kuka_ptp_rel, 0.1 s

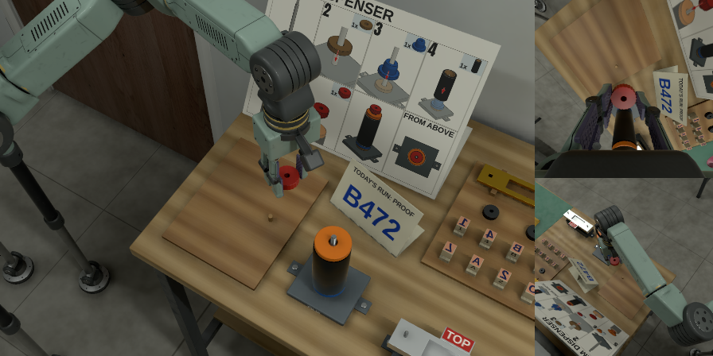R joints -47 116 84 85 65 97 10, 763 2 175, 0 0 -100, 77 63 0, 38. Torso joints 582. Camera 871 -544 1005, -14 54 -83, 98 19 -4

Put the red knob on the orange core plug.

PTP_REL {A1 0.41, A2 0.23, A3 -0.23, A4 -0.61, A5 -0.10, A6 0.48, A7 -4.11}
GRIP(30.1)
